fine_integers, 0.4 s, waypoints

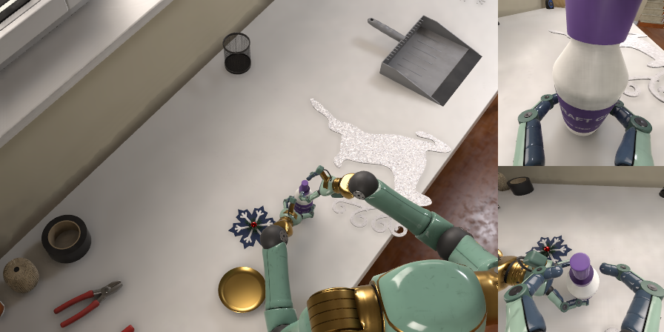R 468 152 120, 42 73 -54, 87 -50 0, 34, tips 0 -23 85, 0 23 85. L 470 151 36, 75 -54 -39, -59 -81 0, 40, tips 0 30 96, 0 -22 96. Camera -356 345 1516, 54 -4 -84, -12 -99 -3
46786,15194,12023,-20804,-12028,-11372,3446,0,-2269,8458,0,2268,8500,46981,15070,3644,22534,-7332,14957,4042,0,2966,9627,0,-2166,9610

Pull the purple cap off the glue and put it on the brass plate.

46788,15188,12028,-20805,-12026,-11372,2409,0,-1829,8461,0,1570,8506,46983,15066,3623,22535,-7342,14963,2595,0,674,9141,0,948,8206
